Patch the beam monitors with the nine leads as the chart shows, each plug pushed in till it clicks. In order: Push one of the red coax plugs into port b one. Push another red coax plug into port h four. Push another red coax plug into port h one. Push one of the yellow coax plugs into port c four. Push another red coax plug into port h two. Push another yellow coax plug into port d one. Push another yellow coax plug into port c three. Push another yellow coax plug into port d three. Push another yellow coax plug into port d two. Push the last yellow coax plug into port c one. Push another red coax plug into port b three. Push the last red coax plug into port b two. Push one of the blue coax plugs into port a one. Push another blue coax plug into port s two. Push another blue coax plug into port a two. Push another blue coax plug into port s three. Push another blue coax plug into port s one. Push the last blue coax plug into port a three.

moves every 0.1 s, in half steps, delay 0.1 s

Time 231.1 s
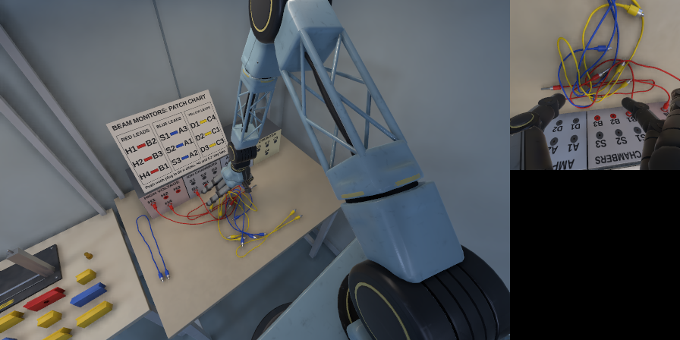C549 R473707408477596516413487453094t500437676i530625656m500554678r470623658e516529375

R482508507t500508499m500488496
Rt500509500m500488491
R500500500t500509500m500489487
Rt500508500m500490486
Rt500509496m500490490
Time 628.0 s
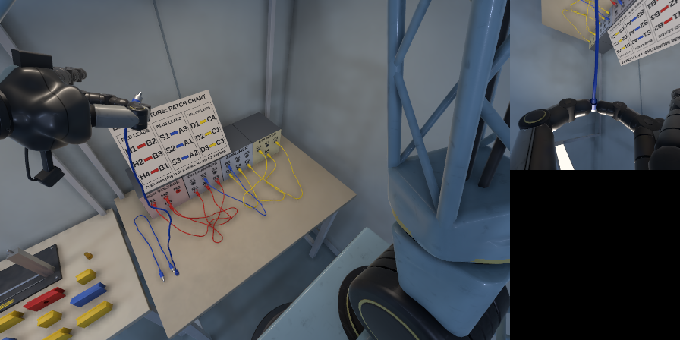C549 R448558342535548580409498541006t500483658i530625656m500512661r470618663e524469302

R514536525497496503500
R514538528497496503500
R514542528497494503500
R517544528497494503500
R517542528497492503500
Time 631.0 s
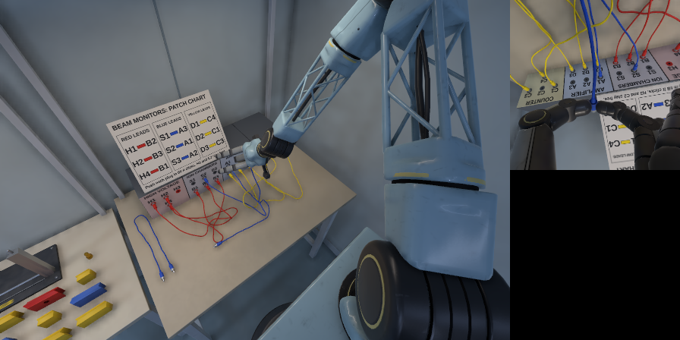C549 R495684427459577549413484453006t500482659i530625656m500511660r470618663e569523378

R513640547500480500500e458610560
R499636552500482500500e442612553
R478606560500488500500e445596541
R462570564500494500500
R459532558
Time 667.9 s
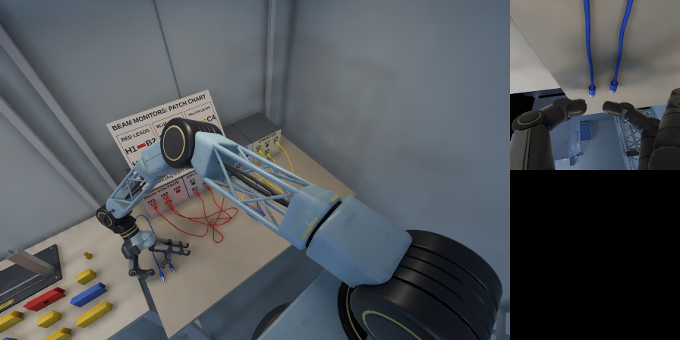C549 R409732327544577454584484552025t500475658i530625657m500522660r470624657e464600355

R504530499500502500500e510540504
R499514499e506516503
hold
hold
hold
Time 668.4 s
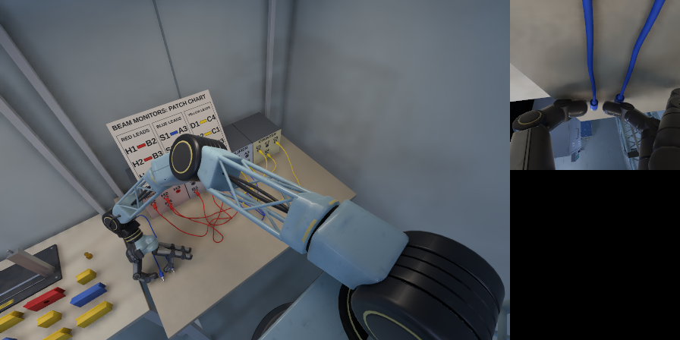C549 R409735326543577453584485552023t500476657i530625657m500522660r470624657e466605356

hold
Rt500501502m500496500
Rt500503502m500495500
Rt500503501m500495500
Rt500503501m500495500
Rt500503501m500495500
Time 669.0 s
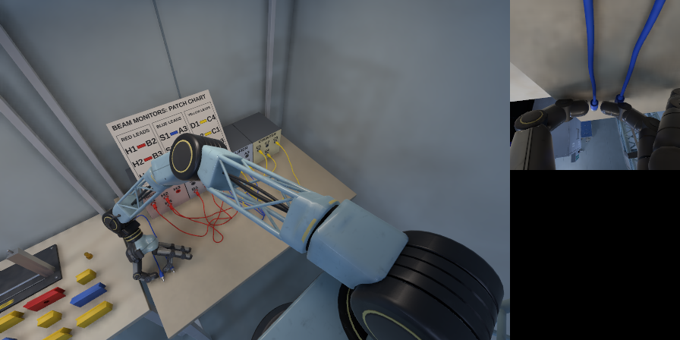C549 R409735327543577453584485552016t500479657i530625657m500518660r470624657e466605356

Rm500495500
Rt500503501m500495500
Rt500503501m500495500
Rt500499501m500499500
Rt500503498i500498502m500491494r500497503
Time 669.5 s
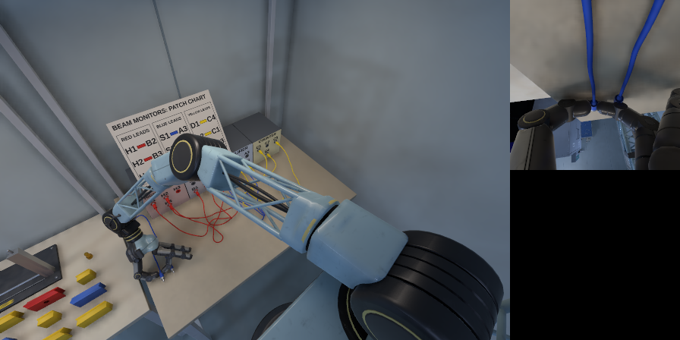C549 R409735327543577453584484552007t500482657i530625657m500512661r470624657e466605356

Rt500509495i500495505m500482488r500493506
Rt500514492i500491508m500476483r500493506
Ri500491507r500492506
Rt500516491i500492506m500474483r500492506
Ri500492506r500492506
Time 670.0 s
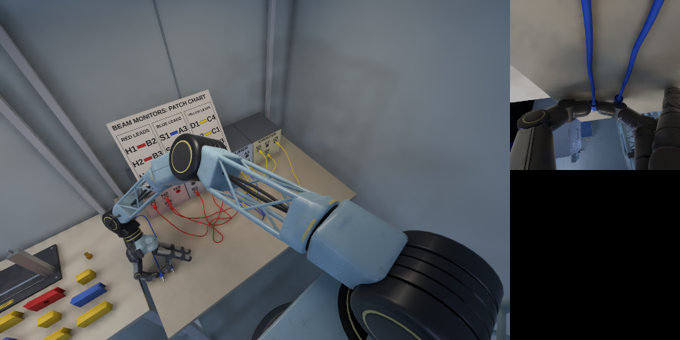C549 R409735327543577453584484552007t500482657i530616665m500512660r470616664e466605355

Ri500492505r500492505
Ri500492505r500492505
Ri500505496r500507495
Ri500511491r500514490
Ri500514489m500474482r500514490
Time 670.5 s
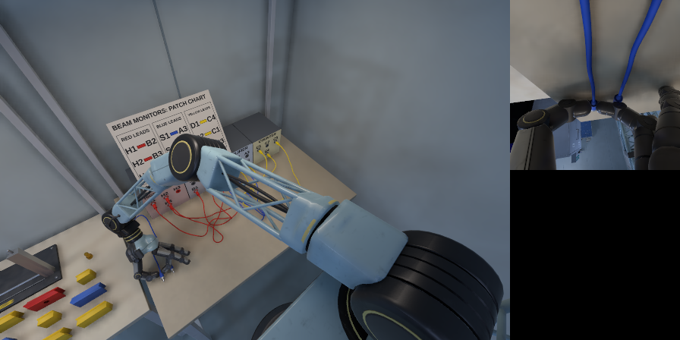C549 R409735327544577454584484552006t500482657i530616664m500512661r470614665e465605355

Ri500509492r500512490
Ri500503498
hold
Ri500498502
hold
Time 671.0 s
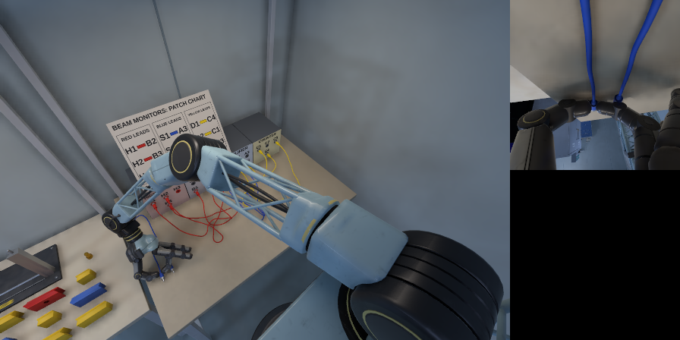C549 R409735327543577453584484552006t500482657i530623658m500512661r470626655e466605355

hold
hold
R504478501e510490516
R504446501499496499500
R504402504496480499500
R504376501490462499500
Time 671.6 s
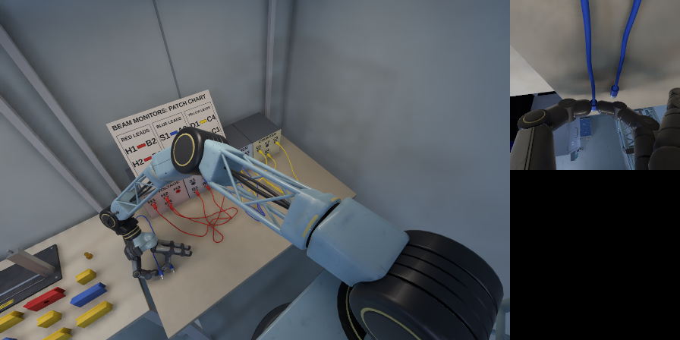C549 R410722327547576456579485559006t500482657i530623658m500512661r470626655e467598358

R504358501486444494500
R511356503483430489500e462426462
R514360503483422486500e450430448
R514368503484418482500
R516376504487418479500
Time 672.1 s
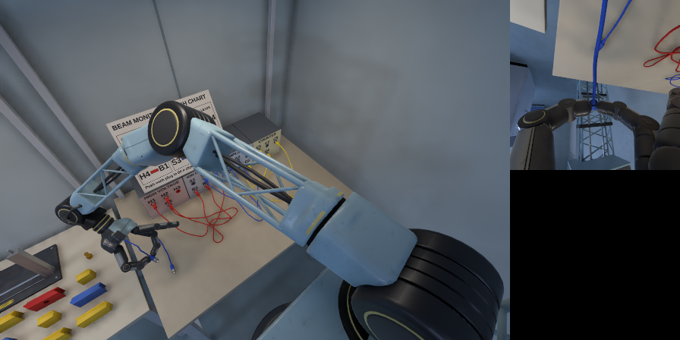C549 R413691329571568480535490593006t500482657i530623658m500512661r470626655e460579351

R517376508490418479500
R520380508493416479500
R520384506496416479500
R524388504500416480500
R528392506503416480500
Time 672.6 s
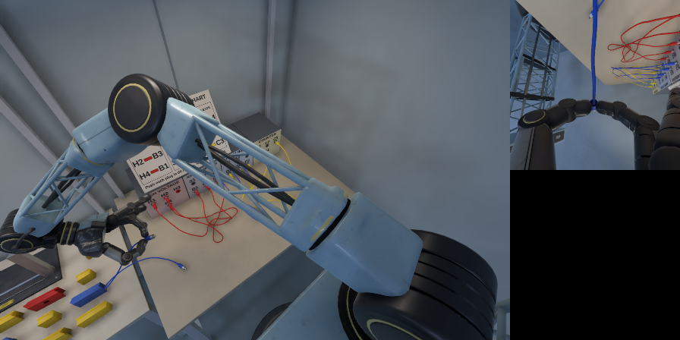C549 R418661332577556532465495593006t500482658i530623658m500512661r470626655e456556340

R533388504506416483500
R534386500506418486500
R530386498504424490500
R528390497503432494500
R527394498503438497500
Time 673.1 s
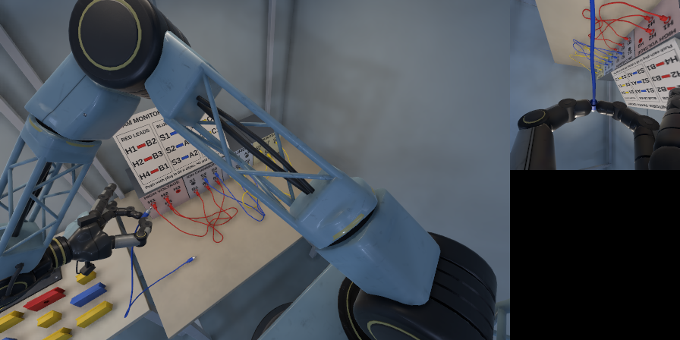C549 R426630333539548579411499545006t500482658i530623658m500512661r470626655e466525333

R527400498501446499500
R527404498501452499500
R525404500501458499500
R523402500500464500500e603402478
R520396497500472500500e609406475
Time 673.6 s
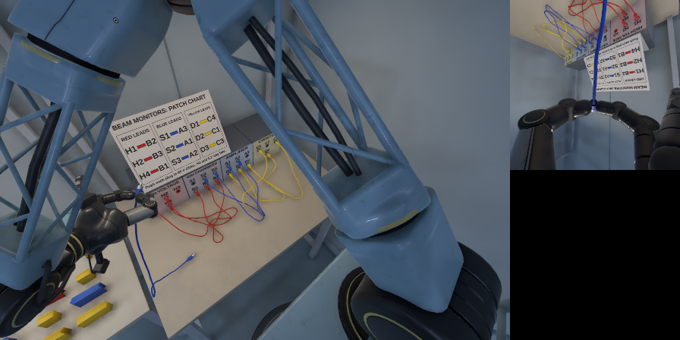C549 R431606333505547588400499507006t500482658i530623658m500512661r470626655e489496327

R518388498500480500500e610410463
R516378499e609412450
R516374499e606422441
R513376499e599432437
R510384499e589442436
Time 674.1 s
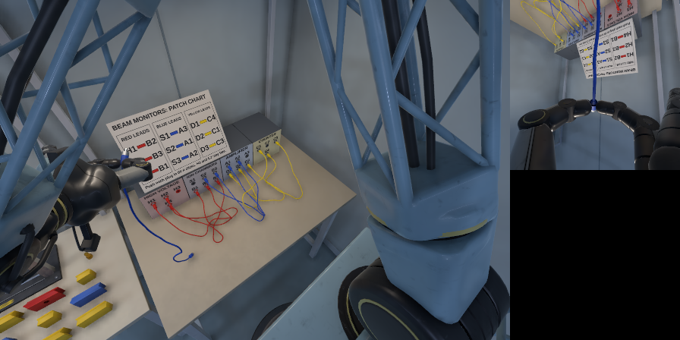C549 R435575332499547588400499500006t500482658i530623658m500512661r470626655e516475315

R506394500e575454439
R503408500e563464442
R503422500e553472446
R503432500e545476452
R500442500
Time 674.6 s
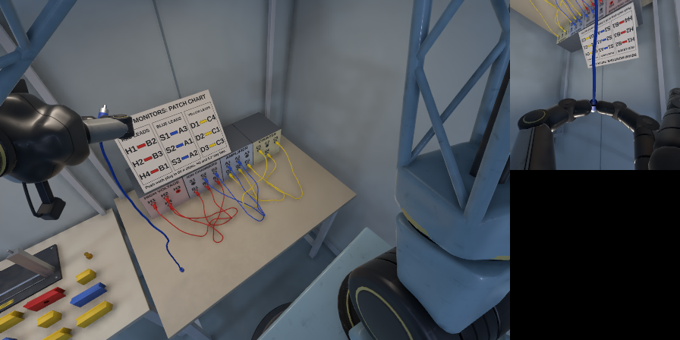C549 R436554332500547588400499500006t500482658i530623658m500512661r470626655e533466300

R499454501
R499466501
R501476501
hold
hold
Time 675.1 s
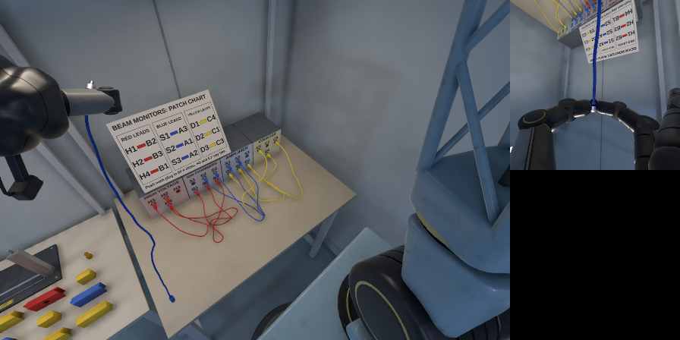C549 R436547332500547588400499500006t500482658i530623658m500512661r470626655e537464294

hold
hold
R500498500500498500500
hold
hold
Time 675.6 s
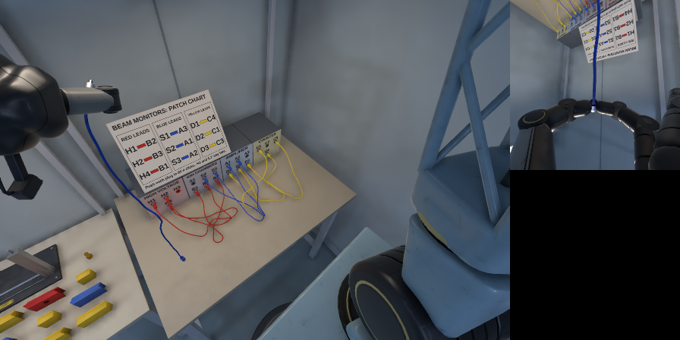C549 R436547332499547588400499500006t500482658i530623658m500512661r470626655e537464293

hold
R501500501
hold
hold
hold
